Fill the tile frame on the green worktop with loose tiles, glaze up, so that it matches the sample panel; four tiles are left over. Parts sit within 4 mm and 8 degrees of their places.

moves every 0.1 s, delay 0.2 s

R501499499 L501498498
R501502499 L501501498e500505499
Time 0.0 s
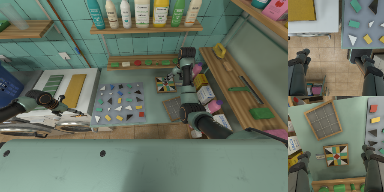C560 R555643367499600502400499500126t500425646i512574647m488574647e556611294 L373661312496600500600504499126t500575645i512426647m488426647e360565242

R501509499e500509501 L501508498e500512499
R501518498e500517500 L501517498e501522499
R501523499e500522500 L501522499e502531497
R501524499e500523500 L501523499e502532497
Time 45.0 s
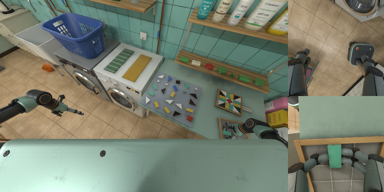C560 R654697287502600500523500597026t500476630i512519631m488519631e626590231 L372661312496600500600504499126t500575645i512426647m488426647e360566242

Ri500504500m500504500
Rt500499500
Rt500501500m500502500
hold
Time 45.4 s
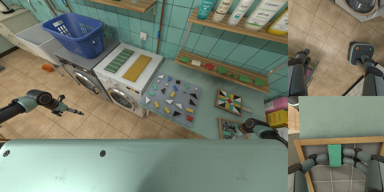C560 R654697287502600500523500597035t500472629i512524630m488524630e626590231 L372661312496600500600504499126t500575645i512426647m488426647e360566242

Rt500501500i500501500
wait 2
R500497500
R500495500
R499492499
R499491499501500500500
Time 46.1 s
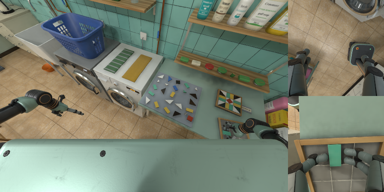C560 R654696288502600500523500597036t500473629i512526630m488526630e626590231 L372661312496600500600504499126t500575645i512426647m488426647e360566242

R500489499
R500490499
R500492499
R500495498
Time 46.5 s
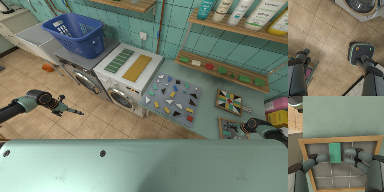C560 R654692288502600501523499597036t500473629i512526630m488526630e630583231 L372661312496600500600504499126t500575645i512426647m488426647e360566242

hold
hold
hold
R495500503t500502500i500499500m500499500
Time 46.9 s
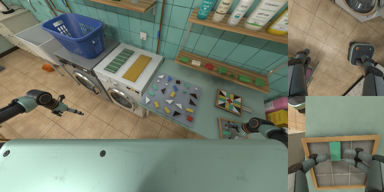C560 R654691287502600501523499597036t500473629i512526630m488526630e630581231 L372661312496600500600504499126t500575645i512426647m488426647e360566242

R489499509500501500500t500504499i500497499m500497499
R480499516t500501500i500499500m500499500
R472499522500502500500t500502499i500498499m500498499
R465499527500503500500t500499501i500500501m500500501
R462499530500503500500
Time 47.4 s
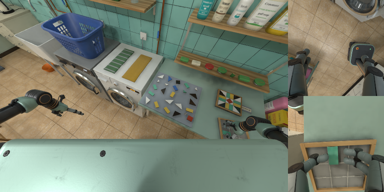C560 R650691291502600501524499597032t500475629i512524630m488524630e629584231 L372661312496600500600504499126t500575645i512426647m488426647e360566242

R461499531500502500500
R460498531500502500500
R462498529500503500500
R461499529500503500500
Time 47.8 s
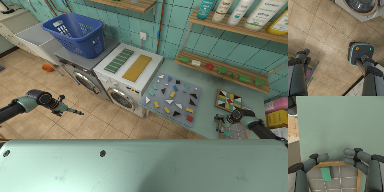C560 R635691303502600500527499596032t500475630i512524631m488524631e623595233 L372661312496600500600504499126t500575645i512426647m488426647e360566242

R461500529500503500500
R462500529500503500500
R461500530500503500500
R461500531500502500500
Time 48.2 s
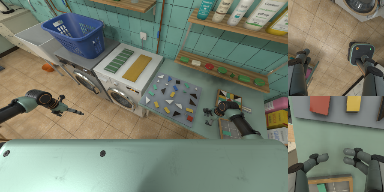C560 R619691315502600500531499595033t500475630i512524631m488524631e613608239 L372661312496600500600504499126t500575645i512426647m488426647e360566242

R464501528500502500500
R468500525500502500500
R477500517500502500500
R484499512
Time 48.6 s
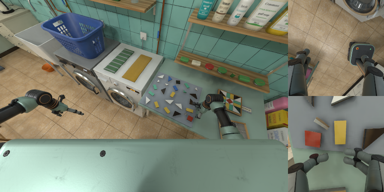C560 R603691328502600500534500594033t500475630i512524631m488524631e599619249 L372661312496600500600504499126t500575645i512426647m488426647e360566242

R493500505500501500500
hold
hold
hold
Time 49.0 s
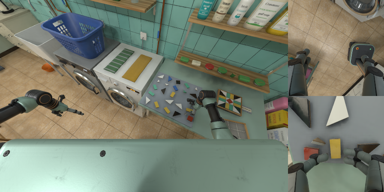C560 R596691333502600499536500593033t500475630i512524631m488524631e592622254 L373661312496600500600504499126t500575645i512426647m488426647e360566242

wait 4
R501500499
R501502499
R501504499
R501505500
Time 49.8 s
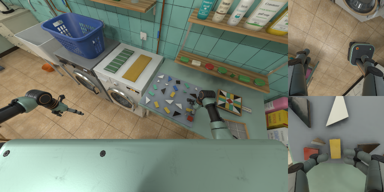C560 R596691334502600500537500593033t500475630i512524631m488524631e592622254 L372661312496600500600504499126t500575645i512426647m488426647e360566242

R501506499
R501507499500499500500
R501508498
R501508499
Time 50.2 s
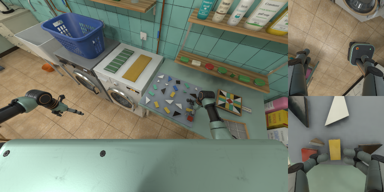C560 R596693334502600500537500593033t500475630i512524631m488524631e591622255 L372661312496600500600504499126t500575645i512426647m488426647e360566242

R500507499
R500506499
R500505499
R500503499
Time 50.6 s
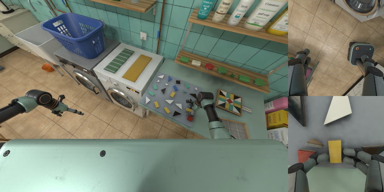C560 R596697333502600499536500593033t500475630i512524631m488524631e590622255 L372661312496600500600504499126t500575645i512426647m488426647e360566242

hold
R500501499501500500500
hold
hold
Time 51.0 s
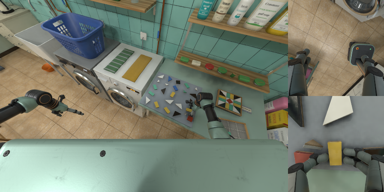C560 R596698333502600499536500593032t500475630i512524631m488524631e589622256 L372661312496600500600504499126t500575645i512426647m488426647e360566242

hold
Rt500504500i500495500m500495500
Rt500505500
R501500499i500495500m500495500
Rt500499500i500495500
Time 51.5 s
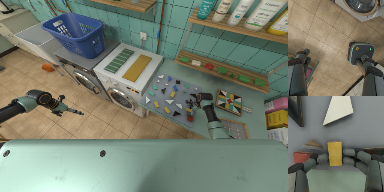C560 R596698333502600500536499593031t500475630i512524631m488524631e589623255 L372661312496600500600504499126t500575645i512426647m488426647e360566242

Rt500500499i500499499m500499499
Rt500502498i500498498m500497498
hold
Rt500504499i500497499m500497499
hold
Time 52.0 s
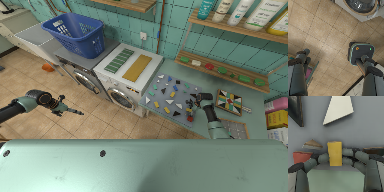C560 R596699333502600500536499593025t500477629i512520630m488520630e589623255 L372661312496600500600504499126t500575645i512426647m488426647e360566242

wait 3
R500498499
R500496499
R501494499
R501491499
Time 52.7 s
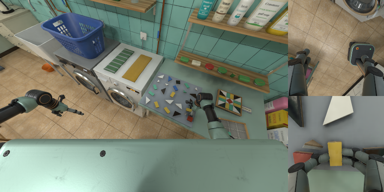C560 R596698333502600500536499593025t500478629i512520631m488520630e589623255 L372661312496600500600504499126t500575645i512426647m488426647e360566242

R501489499
R501489499
R502491497500501500500
R505493495500503500500
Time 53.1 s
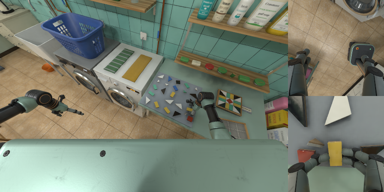C560 R596695333502600500536499593025t500478629i512520631m488520630e590622254 L372661312496600500600504499126t500575645i512426647m488426647e360566242

R511496490500507500500
R517497485500510500500
R521497480500512500500
R522498478500514501500
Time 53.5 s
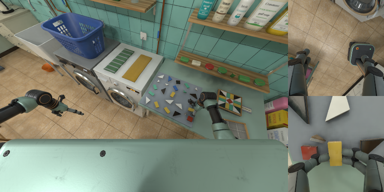C560 R599693331502600500542499591025t500478629i512520631m488520630e593621252 L372661312496600500600504499126t500575645i512426647m488426647e360566242

R523499477500515501500
R524499478500514500500
R524499478500514500500
R523499478500514500500
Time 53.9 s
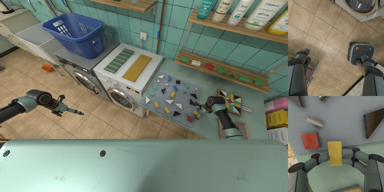C560 R608692323502600499559500581025t500478629i512520631m488520630e602617245 L372661312496600500600504499126t500575645i512426647m488426647e360566242

R523498478500514500500
R523498478500514500500
R524499478500515500500
R524499478500514500500
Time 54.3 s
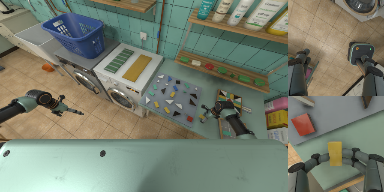C560 R618692315502600499574499568025t500478629i512520631m488520630e611609238 L372661312496600500600504499126t500575645i512426647m488426647e360566242

R524499478500514500500
R523498478500514500500
R523499478500514500500
R524499478500514500500
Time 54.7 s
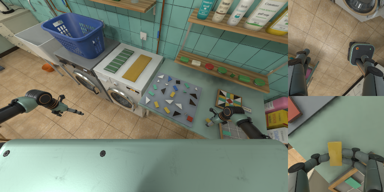C560 R628692306501600499586499551025t500478629i512520631m488520630e619600234 L372661312496600500600504499126t500575645i512426647m488426647e360566242

R524499479500514500500
R524498479500515500500
R522499478500515500500
R522499477500514500500
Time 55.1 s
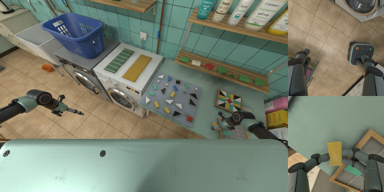C560 R638692298501600498594499533025t500478629i512520631m488520630e625591231 L372661312496600500600504499126t500575645i512426647m488426647e360566242

R523499477500514500500
R523499478501514500500
R523499478501514500500
R523500477500514500500
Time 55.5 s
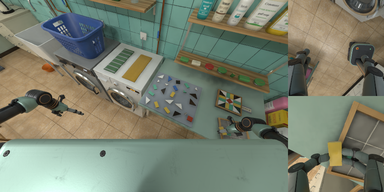C560 R648692289501600498599500513025t500478629i512520631m488520630e630582230 L372661312496600500600504499126t500575645i512426647m488426647e360566242

R523500477500514500500
R523500477500514500500
R521499479500513500500
R519499482500512499500
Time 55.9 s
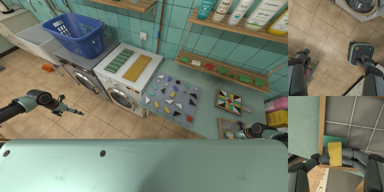C560 R658692280500600499600500493025t500478629i512520631m488520630e632577229 L372661312496600500600504499126t500575645i512426647m488426647e360566242

R513500487500509499500
R508501491500506500500
R503501495
hold
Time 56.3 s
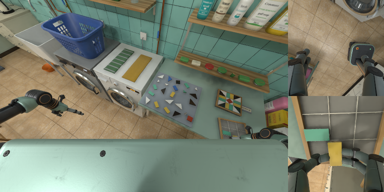C560 R665692274501600499597499478025t500478629i512520631m488520630e633575229 L372661312496600500600504499126t500575645i512426647m488426647e360566242

hold
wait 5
R499500499
R499501499
R499503499
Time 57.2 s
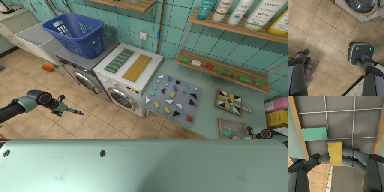C560 R666692273500600498597500477025t500478629i512520631m488520630e632575229 L372661312496600500600504499126t500575645i512426647m488426647e360566242

R500505499
R500505499
R500505499
R500504499
